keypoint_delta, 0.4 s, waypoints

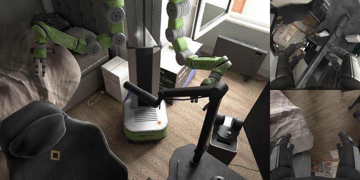R -632 769 963, -36 92 -16, 41 0 -91, 126, tips 18 -74 147, 18 74 147, -18 74 147, -18 -74 147. L 306 788 648, -53 43 -73, 80 53 -26, 64, tips 18 40 146, 18 -40 146, -18 -40 146, -18 40 146. Camera 1879, -3 72 70, 100 4 0

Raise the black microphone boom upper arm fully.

R500500500m500500500 L417418504421438499477387527t500500500i500500500m500500500r500500500
